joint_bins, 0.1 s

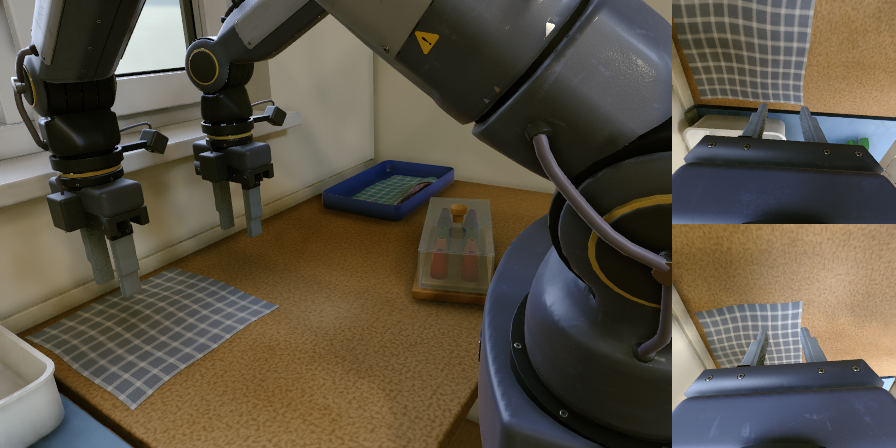R joints -44 65 -42 74 22 59 105, 547 -11 136, 0 0 -100, -99 14 0, 46. L joints -3 50 2 75 -26 58 -80, 576 183 136, 0 0 -100, -99 14 0, 46. Torso joints 566. Base. Camera 104 502 397, 45 -81 -37, -88 -47 -4

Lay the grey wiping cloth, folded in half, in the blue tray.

128 128 128 128 128 128 128 107 128 128 128 128 128 128 128 107 128 128 129 128
